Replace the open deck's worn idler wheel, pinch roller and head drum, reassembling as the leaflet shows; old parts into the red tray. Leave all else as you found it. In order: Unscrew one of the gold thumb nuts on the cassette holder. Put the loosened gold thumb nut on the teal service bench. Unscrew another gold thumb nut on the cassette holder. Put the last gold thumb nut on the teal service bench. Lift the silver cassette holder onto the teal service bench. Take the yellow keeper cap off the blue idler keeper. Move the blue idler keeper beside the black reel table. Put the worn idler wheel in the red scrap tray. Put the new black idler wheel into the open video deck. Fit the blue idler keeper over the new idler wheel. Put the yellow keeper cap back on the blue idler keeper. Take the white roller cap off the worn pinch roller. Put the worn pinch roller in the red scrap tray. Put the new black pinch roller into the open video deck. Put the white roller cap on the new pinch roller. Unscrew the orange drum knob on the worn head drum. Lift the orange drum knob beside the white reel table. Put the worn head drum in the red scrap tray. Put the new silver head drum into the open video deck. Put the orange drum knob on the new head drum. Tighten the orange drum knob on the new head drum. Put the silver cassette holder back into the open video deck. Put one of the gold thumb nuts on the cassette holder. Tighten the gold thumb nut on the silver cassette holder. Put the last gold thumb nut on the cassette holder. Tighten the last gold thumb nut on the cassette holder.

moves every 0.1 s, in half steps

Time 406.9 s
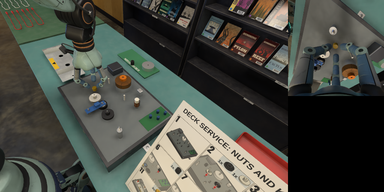C548 R458602355499600500577501564027t500479647i519510646m481511646e435483293

R500508500
hold
hold
hold
R500502500
R500506500
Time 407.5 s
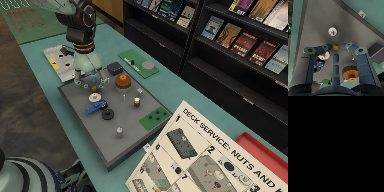C548 R458604355499600500577501563027t500479647i519510646m481511646e435484294

R500508500
R500508500
R498508500
R498508500
R500506500
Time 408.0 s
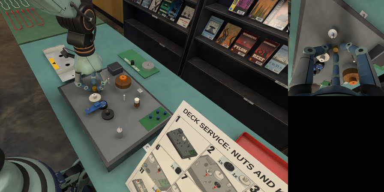C548 R458606355499600500577501563027t500479647i519510646m481511646e436484295

R500504500
R500502500
R500502500
R500502500
R500502500
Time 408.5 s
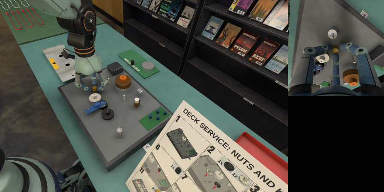C548 R458607355499600500577501563027t500479647i519510646m481511646e436484296

R500502500
R500502498
R500502498
R500502500
hold
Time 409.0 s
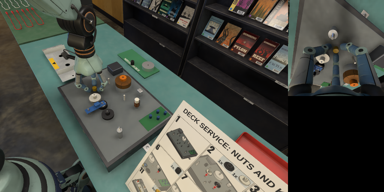C548 R458607355499600500577501563027t500479647i519510646m481511646e436484296

R500502500
R500504500
hold
R500500500i500501500
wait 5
Rt500503500i498498500m502499500
Rt500503499i497498499m502499499
Rt500505498i495497498m505497498
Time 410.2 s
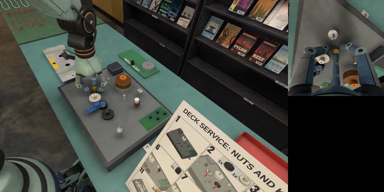C548 R458607355499600500577501563024t500481646i517510646m482510646e436484296

Rt500504498i495497498m505497498
Rt500503499
Rt500498501i502501501m497501501
Rt500501500i499499500m501500500
Ri498499500m502499500
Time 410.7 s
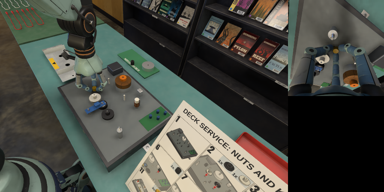C548 R458607355499600500577501563016t500484645i513507645m486508645e437484296

Ri498499500m502499500
Rt500497501i503502501m497502501
Rt500501500i499499500m501500500
Ri497498499m502499499
hold
Rt500502500m503498499
hold
Rt500502499
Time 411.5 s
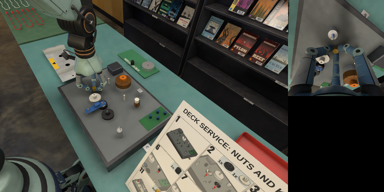C548 R458607355499600500577501563014t500485646i512507645m487508645e437484296

Rt500503499i497499499
Rt500502499i498499499
Rt500501500i499499500m501499500
hold
hold
